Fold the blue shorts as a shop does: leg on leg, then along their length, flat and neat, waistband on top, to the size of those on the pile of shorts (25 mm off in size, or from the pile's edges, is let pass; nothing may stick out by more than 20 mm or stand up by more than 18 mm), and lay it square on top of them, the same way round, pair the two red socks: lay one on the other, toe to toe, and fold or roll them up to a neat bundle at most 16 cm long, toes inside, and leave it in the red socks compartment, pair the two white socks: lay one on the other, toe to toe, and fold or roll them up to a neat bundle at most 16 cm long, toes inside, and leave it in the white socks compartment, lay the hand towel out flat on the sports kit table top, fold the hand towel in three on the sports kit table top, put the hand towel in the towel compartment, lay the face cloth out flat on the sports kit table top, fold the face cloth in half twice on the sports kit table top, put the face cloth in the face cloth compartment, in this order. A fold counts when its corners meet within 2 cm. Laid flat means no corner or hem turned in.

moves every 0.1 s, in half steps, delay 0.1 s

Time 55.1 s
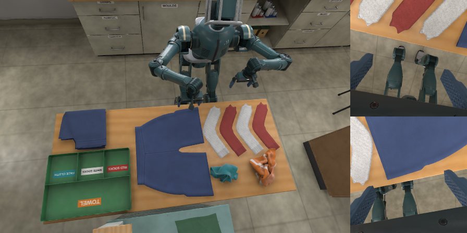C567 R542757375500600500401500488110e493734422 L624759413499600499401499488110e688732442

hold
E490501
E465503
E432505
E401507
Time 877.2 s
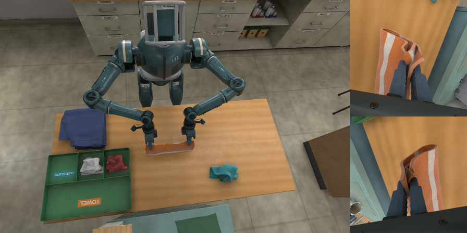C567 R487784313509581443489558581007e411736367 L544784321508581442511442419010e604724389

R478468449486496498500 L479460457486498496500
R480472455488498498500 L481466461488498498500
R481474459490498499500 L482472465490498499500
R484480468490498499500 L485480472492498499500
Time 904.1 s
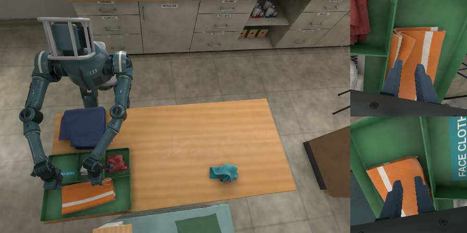C567 R360808261505594466489534593020e327755349 L416809267505594466511466407022e441754356

hold
L500498500500502500522
R500496500 L502498500500508498500
R500492500 L504496500498514496500
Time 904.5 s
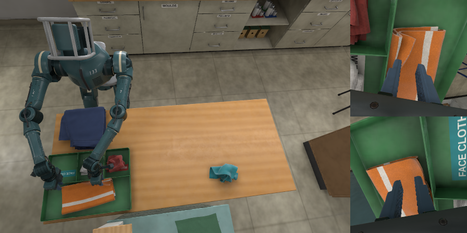C567 R360808261505594466489534593020e327755349 L416809267505594466510466407029e441754356

R500486504 L508494503496522494500
R497484508 L510492503497528492500
R495482510 L510494503497530492500
R495482514 L508494503497530492500
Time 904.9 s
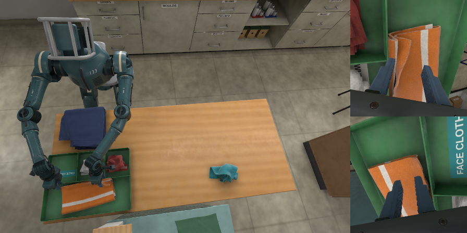C567 R360805262504594466489534593020e325754349 L418807268503593463492464407044e447754356

R495482516 L510494503497530492500
R495482518 L510494503497530492500
R493480519 L508496503497530492500
R492480521 L508496503497530492500
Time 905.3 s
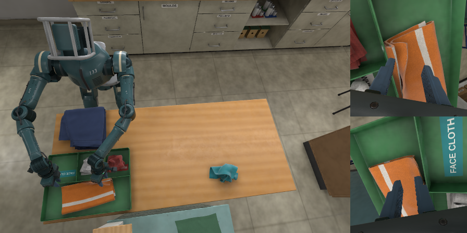C567 R359801266504594466489535593020e319753349 L419806269500592460470462413044e454754357

R492480521 L508496503497530492500
R490480523500498500500 L508496503497530492500
R490480525502496502500 L510498503497530490500
R488480527502492504500 L508498501497530488500
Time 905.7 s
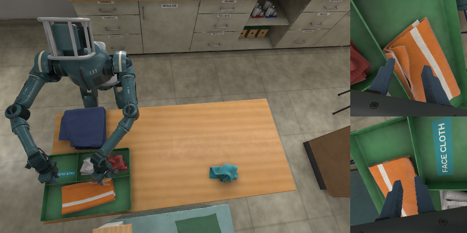C567 R357797270505594466488535593020e311751350 L421805269497591458449463423044e459753358

R488480531504490504500 L508498501499528488500
R483482537504490504500 L506498502499528488500
R481482543504488502500 L506500502497528488500
R476482548504488502500 L508500501497530488500
